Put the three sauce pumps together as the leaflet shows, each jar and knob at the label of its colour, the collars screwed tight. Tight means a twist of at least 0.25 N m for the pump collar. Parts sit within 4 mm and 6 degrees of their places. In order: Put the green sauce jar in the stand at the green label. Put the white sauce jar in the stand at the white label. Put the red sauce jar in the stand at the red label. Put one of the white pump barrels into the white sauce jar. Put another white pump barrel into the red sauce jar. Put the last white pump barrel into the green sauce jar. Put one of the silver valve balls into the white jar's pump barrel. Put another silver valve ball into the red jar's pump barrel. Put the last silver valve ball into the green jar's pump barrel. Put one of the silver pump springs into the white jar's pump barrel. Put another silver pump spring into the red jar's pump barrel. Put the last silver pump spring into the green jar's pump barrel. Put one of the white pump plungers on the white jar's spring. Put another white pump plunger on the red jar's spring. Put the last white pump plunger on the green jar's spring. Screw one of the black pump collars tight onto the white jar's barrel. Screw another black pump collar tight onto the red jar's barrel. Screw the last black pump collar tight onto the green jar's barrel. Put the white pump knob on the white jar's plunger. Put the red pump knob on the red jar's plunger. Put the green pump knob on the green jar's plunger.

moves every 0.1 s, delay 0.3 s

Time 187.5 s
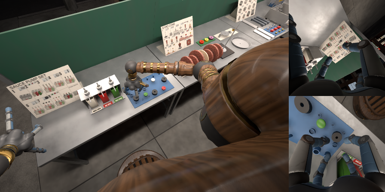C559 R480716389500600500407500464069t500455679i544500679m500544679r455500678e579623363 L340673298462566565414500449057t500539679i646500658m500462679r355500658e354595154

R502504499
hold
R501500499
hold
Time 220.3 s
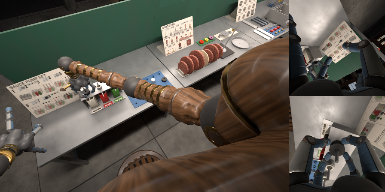C559 R391698379500600500492500600059t500460678i539496679m504539679r460498679e489629341 L341673298462566565414500449057t500539679i646500658m500462679r355500658e355595154

R502488500
R502476500i499500500r500501500
R503462500
R507454500t500498500i501500500m499502500r498501500e501489511
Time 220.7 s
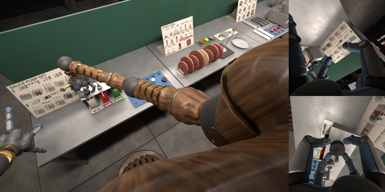C559 R391697379501600500492500600062t500459679i542500679m501541679r459499679e489629342 L341673298462566565414500449057t500539679i646500658m500462679r355500658e355595154

R516459502500498500500t500496500i504500500m499504500r496500500e509494513
R527471504500495500500m500504500
R538484506499491500500
R545493507499488499500
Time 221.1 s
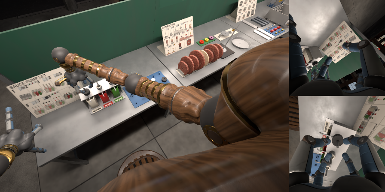C559 R392682379500600500492500600062t500459679i541500679m500541679r459500679e490627345 L341673298462566565414500449057t500539679i646500658m500462679r355500658e355595154

R549499508499487499500
R551501508499487499500
R552502509499487499500e538514504
R552504509500488499500e540511505
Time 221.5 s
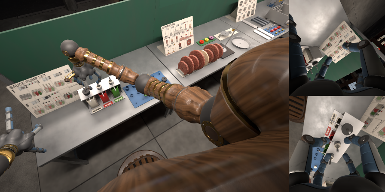C559 R409674382499600501477499597070t500455679i545500679m500545679r456500679e503633349 L341673298462566565414500449057t500539679i646500658m500462679r355500658e355595154

R552506510500489499500e542508506
R552508510499489498500e542506506
R552511510499489498500e540507501
R551514509499489499500e539511495
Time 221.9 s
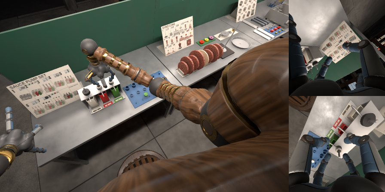C559 R432675387499600501458498591070t500455679i545500679m500545679r455500679e521641350 L340673298462566565414500449057t500539679i646500658m500462679r355500658e354595154

R550517508499487499500e537512491
R549519507499486499500e535511489
R548521508499486499500e535510487
R548523509500486499500e534509486
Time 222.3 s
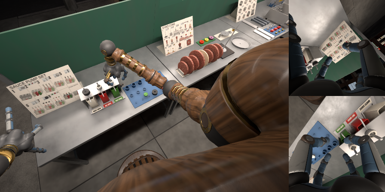C559 R454680391499600501443499582070t500455679i545500679m500545679r455500679e540646349 L340673298462566565414500449057t500539679i646500658m500462679r355500658e354595154

R547525509500486499500e532509485
R546527508499486500500e530508484
R545527507500487500500e529507483
R544526507500488499500
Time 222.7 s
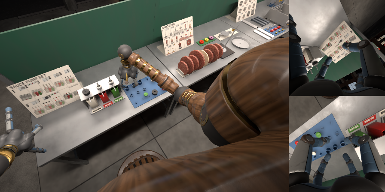C559 R475691395500600501426499567070t500455679i545500679m500545679r455500679e557652342 L340673298462566565414500449057t500539679i646500658m500462679r355500658e354595154

R543527506500488499500
R544527507500488500500
R545527508500489500500
R543526509500489499500e524498489
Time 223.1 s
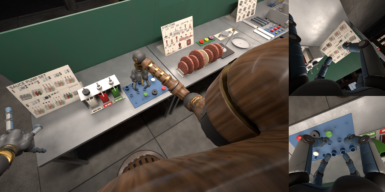C559 R494703399500600500414500551070t500455679i545500679m500545679r455500679e570655334 L340673298462566565414500449057t500539679i646500658m500462679r355500658e354595154

R538523508500489499500
R532519507500491500500
R523515504500493500500
R516511501500495500500
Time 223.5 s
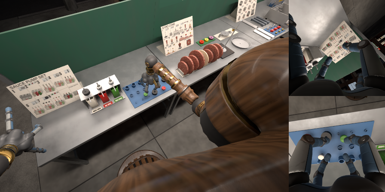C559 R513715403500600500406500534070t500455679i545500679m500545679r455500679e581657326 L340673298462566565414500449057t500539679i646500658m500462679r355500658e354595154

R513514501500497500500
R510520501
R506515500
R502505500
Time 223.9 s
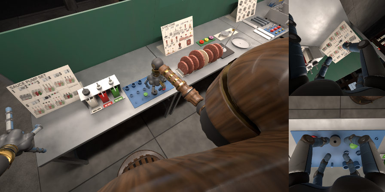C559 R522722405500600500403500524070t500455679i545500679m500545679r455500679e587656323 L340673298462566565414500449057t500539679i646500658m500462679r355500658e354595154

hold
hold
R501500499
hold
hold
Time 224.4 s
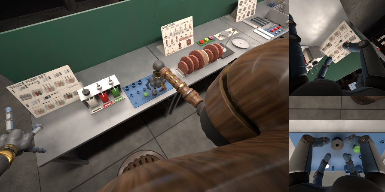C559 R524728405500600500403500524070t500455679i545500679m500545679r455500679e587657322 L340673298462566565414500449057t500539679i646500658m500462679r355500658e354595154

R500500499
hold
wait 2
R501508499
R500517498501500499500t500503500i497500500m500497500r503500500
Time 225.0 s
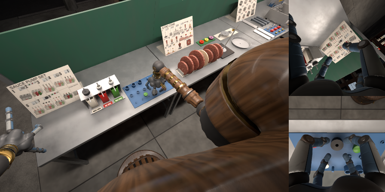C559 R524728405500600500403500524070t500455679i545500679m500545679r455500679e587657322 L340673298462566565414500449057t500539679i646500658m500462679r355500658e354595154

R500519498t500505500i495500500m500494500r505500500
R500516499t500505500r505500500
R501509499t500505500i495500500m500494500r505500500
R501502499500501501500t500505500i495500500m500494500r505500500
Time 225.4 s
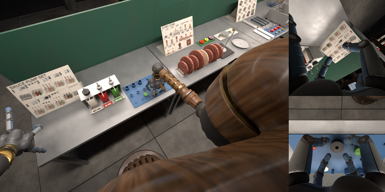C559 R523733404500600500403500524067t500457679i544500679m500544679r457500679e586658321 L340673298462566565414500449057t500539679i646500658m500462679r355500658e354595154

Rt500505500i495500500m500494500r505500500
R501499500500500500500t500505500i495500500m500494500r505500500
Rt500505500i495500500m500494500r505500500
Rt500501500i495500500m500499500r501500500
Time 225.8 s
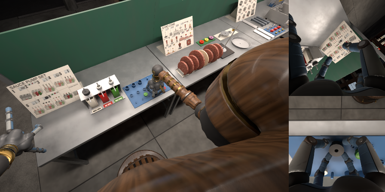C559 R523736404500600500403500525053t500463679i538500679m500536679r463500679e585659320 L340673298462566565414500449057t500539679i646500658m500462679r355500658e354595154

R501498499i495500500
R500487499t500505498i495500498m499492497r507500498e504496505
R498476499t500510496i490500495m500486494r513500495
R494475499t500513495i486500493m500481492r518500493
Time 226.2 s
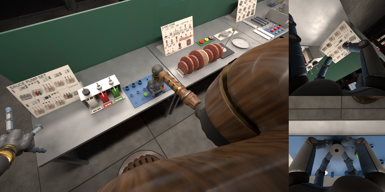C559 R523736404500600500403500524048t500466680i533500680m500534680r465500680e585659320 L340673298462566565414500449057t500539679i646500658m500462679r355500658e354595154

R489479498500499500500
R486484498500494500500t500511495r516500493
R483487498500489500500m500483493
R475483496500486500500
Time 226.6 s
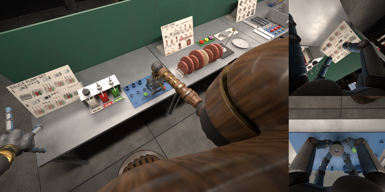C559 R522728404500600500403500524045t500467679i532500679m500533679r466500679e586657322 L340673298462566565414500449057t500539679i646500658m500462679r355500658e353595154

R466477494499485500500
R461474494499484500500
R458473495500483501500
R457472494500482501500e484484531
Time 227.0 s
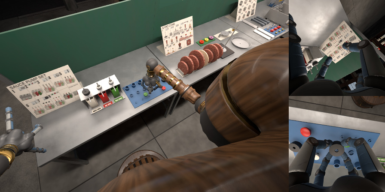C559 R511720403500600500400500507045t500467679i532500679m500532679r467500679e585655327 L340673298462566565414500449057t500539679i646500658m500462679r355500658e353595154

R458471494500482501500e482482532
R459470495500483501500e478481531
R459471495500483501500
R459471495500483501500
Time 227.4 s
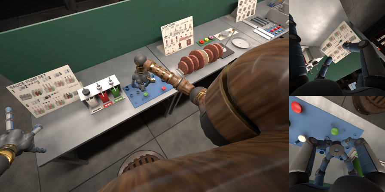C559 R492707400501600500402501480045t500467679i532500679m500532679r467500679e578649340 L340673298462566565414500449057t500539679i646500658m500462679r355500658e354595154

R460471495499483500500
R464473496499483500500
R467475497500483501500
R469478497500482501500i487499494r516501493
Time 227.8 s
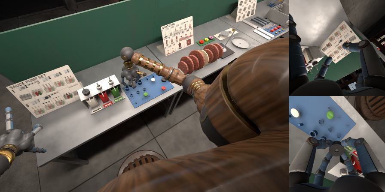C559 R473694398501600500411501455045t500467679i532500679m500532679r467500679e568640353 L340673298462566565414500449057t500539679i646500658m500462679r355500658e354595154

R470480497500482501500
R470482497500483501500
R471483496500484501500
R468482495500487501500e472480513
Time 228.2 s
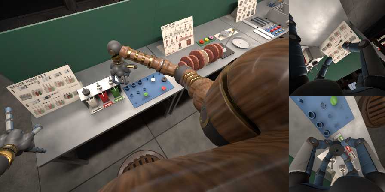C559 R457684397501600500427501432045t500467679i532500679m500532679r467500679e556631362 L340673298462566565414500449057t500539679i646500658m500462679r355500658e354595154

R463481495500490501500e466478512
R457483494500490501500
R454486493500489501500
R457492493501488501500
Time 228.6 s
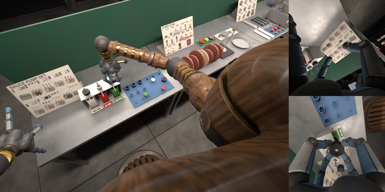C559 R442676395501600500444500417045t500467679i532500679m500532679r467500679e544623369 L340673298462566565414500449057t500539679i646500658m500462679r355500658e354595154

R464497494501488501500
R473500496500489501500
R481502498500490501500
R486509498501494501500
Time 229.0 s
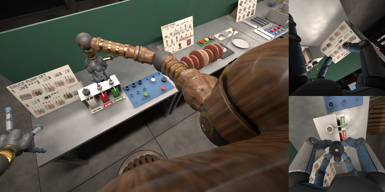C559 R422672392501600500460500408045t500467679i532500679m500532679r467500679e526614371 L340674298462566565414500449057t500539679i646500658m500462679r355500658e355595154

R490515499
R495512499
R499505499
hold
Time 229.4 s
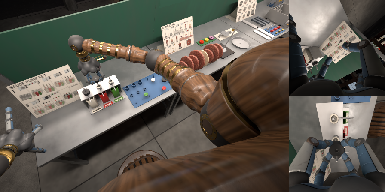C559 R413675391501600500471500404045t500467679i532500679m500532679r467500679e516611369 L340673298462566565414500449057t500539679i646500658m500462679r355500658e355595154

hold
hold
hold
hold
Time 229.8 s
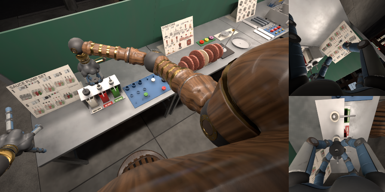C559 R412677391500600500471500404045t500467679i532500679m500532679r467500679e514612368 L340673298462566565414500449057t500539679i646500658m500462679r355500658e355595154

R502498500
hold
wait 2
R501500500
R500503501
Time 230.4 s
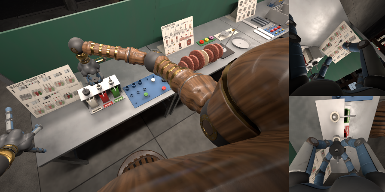C559 R412677391500600500471500404045t500467679i532500679m500532679r467500679e514612368 L340673298462566565414500449057t500539679i646500658m500462679r355500658e355595154

R500510500
R501516499
R502518500e497503497
R502516501
R502509501
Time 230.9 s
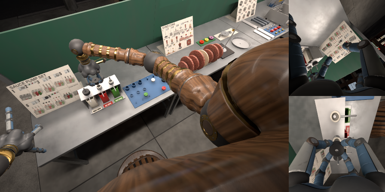C559 R412680391500600500471500404045t500467679i532500679m500532679r467500679e514613368 L340673298462566565414500449057t500539679i646500658m500462679r355500658e355595154

hold
Rm499483493r517500492
hold
R502500499500499500500
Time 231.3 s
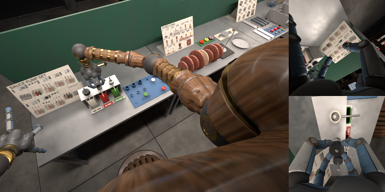C559 R412687392500600500471500404045t500467679i532500679m500532679r467500679e513615367 L340674298462566565414500449057t500539679i646500658m500462679r355500658e355595154

R502506499500492500500
R502512499500486500500
R502515499500483500500
R502514500500483501500
R502511500500484501500
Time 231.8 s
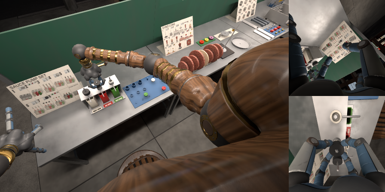C559 R412688392500600500476500403045t500467679i532500679m500532679r467500679e514615367 L340674298462566565414500449057t500539679i646500658m500462679r355500658e355595154

R502507499500488500500
R502504499500511500500
R502502499500536500500
R502502499500547500500
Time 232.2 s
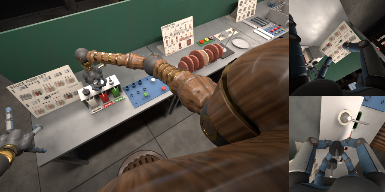C559 R412694392500600500502500400045t500468679i532500678m500533679r467500679e513616366 L340674298462566565414500449057t500539679i646500658m500462679r355500658e355595154

R502502500500550500500
R502502500500550500500
R502502499500549499500
R502502500501549499500
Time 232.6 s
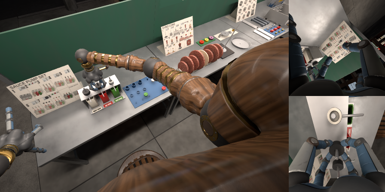C559 R412695392500600500471500404045t500468679i532499678m500533679r467500679e513620364 L340674298462566565414500449057t500539679i646500658m500462679r355500658e354595154

R502502500501550500500
R502501500500550500500
R502502500500549500500e493507492
R503502500500549500500
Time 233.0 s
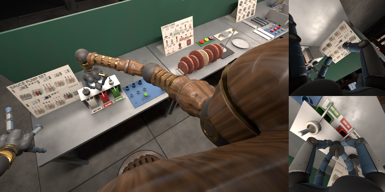C559 R411695392500600500409500459045t500468679i532499678m501533679r467501679e511625360 L340674298462566565414500449057t500539679i646500658m500462679r355500658e354595154

R503502499500549499500
R502502499500550499500
R502502499501551500500
R503501499501551500500t499510496i487501494m498483492r516499493e493507491
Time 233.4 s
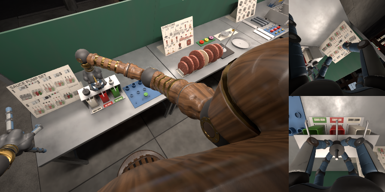C559 R411695392499600500405499533045t500468679i532499678m501533679r467501678e510630356 L340674299462566565414500449057t500539679i646500658m500462679r355500658e354595154

R503501500500551499500
R503502500500551500500
R503501499500552500500
R503501499500552500500e491506490
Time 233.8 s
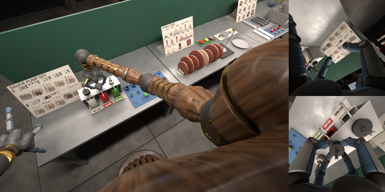C559 R411695392499600500455500589045t500468679i532499678m501533679r467501678e508634351 L340674298462566565414500449057t500539679i646500658m500462679r355500658e355595154

R502501499500552499500
R502501500500552499500
R502501500501551500500i487502495m497483493
R503501499501551500500e493504491
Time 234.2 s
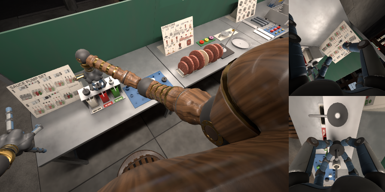C559 R412695392499600500532500595045t500467679i532499678m501532679r467500678e505638346 L341674298462566565414500449057t500539679i646500658m500462679r355500658e355595154

R503501499500551500500
R502501499500548499500
R502501499500544499500
R502501499500528500500
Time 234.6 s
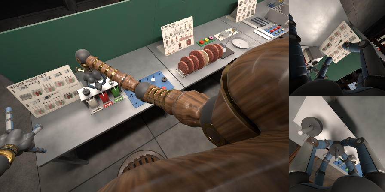C559 R411695392500600500590500544045t500467679i532499678m500532679r467500678e502640341 L340674299462566565414500449057t500539679i646500658m500462679r355500658e355595154

R502501499500510500500
hold
hold
Rt500506497i493501497m500491496r509500496
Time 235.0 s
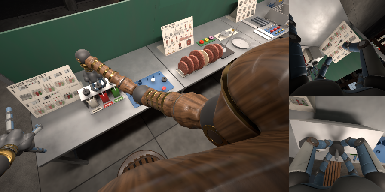C559 R411695392500600500599500486045t500467679i532499678m500532679r467499679e499642337 L341674299462566565414500449057t500539679i646500658m500462679r355500658e355596154

R502501499500501500500t500501500i499500500m500499500r501500500
Rt500499500i501500500m500501500r499500500
R502501499500497500500t500498500i502500500m500501500r499500500
R502501499500478500500t500498500i502500500m500502500r498500500
R502500500500459500500t500498500i502500500m500502500r497500500
R502499500500451500500t500494500i506500500m500507500r494500500
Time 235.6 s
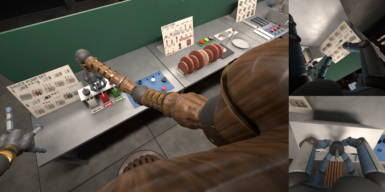C559 R411695392500600500599500484047t500466679i533499678m500533680r466500679e499642337 L340674298462566565414500449057t500539679i646500658m500462679r355500658e355596154

R502499499500450500500t500495500i506500500
R502499499500450500500i504500500
R502498500500450500500
R501499500499450501500e505491514
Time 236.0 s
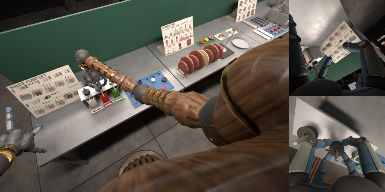C559 R412696392500600500596500527052t500464679i535499679m500535679r464499679e501641339 L341674298462566565414500449057t500539679i646500658m500462679r355500658e355595154

R502499500499450500500m500500499
R502499500500450500500
R501499499499449501500
R502499499499449500500e504488513
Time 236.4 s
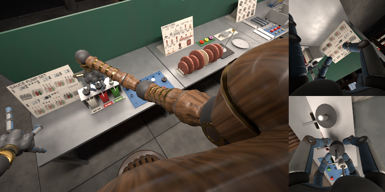C559 R412696392500600500540500592062t500459679i540500679m500541679r459499679e504639344 L340673298462566565414500449057t500539679i646500658m500462679r355500658e355595154

R501499500500450500500
R502499501500450500500
R502499499499450500500
R502498500499451500500e503487513
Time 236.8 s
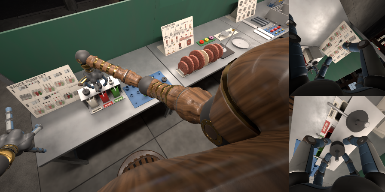C559 R412696391500600500462500592062t500459679i540500679m500541679r459499679e507635349 L340673298462566565414500449057t500539679i646500658m500462679r355500658e355595154

R502499499499451500500
R502498500500452500500
R501498500500452501500
R501498500499452500500
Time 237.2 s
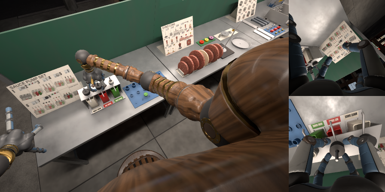C559 R412696391500600500408500539062t500459679i540500679m500541679r459499679e509631354 L340673298462566565414500449057t500539679i646500658m500462679r355500658e355595154

R502499499499452500500e500486510
R501499499500452500500
R502499500500452500500e500484511
R502499500500452501500
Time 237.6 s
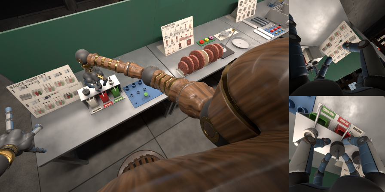C559 R412696392500600500406500465062t500459679i540500679m500541679r459499679e511627358 L340673298462566565414500449057t500539679i646500658m500462679r355500658e354595154

R502499500499453501500e500486509
R501499499499453500500
R501498500500452500500
R501499499500452500500
